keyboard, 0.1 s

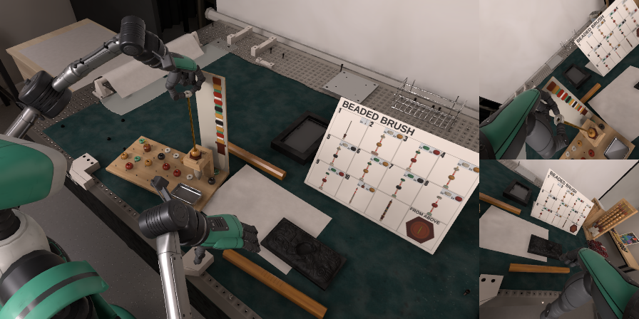R -38 673 389, 0 100 0, 90 0 44, 96, tips 15 -12 123, 21 106 124, 4 106 125, -13 107 122, -28 104 102. L -139 549 762, 0 100 0, -75 0 -66, 8, tips 18 -31 106, 18 -62 108, 7 -45 64, -10 -42 58, -22 -41 52. Base. Camera 1706, 0 72 70, 100 1 0

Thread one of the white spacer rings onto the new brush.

L> f2 x4
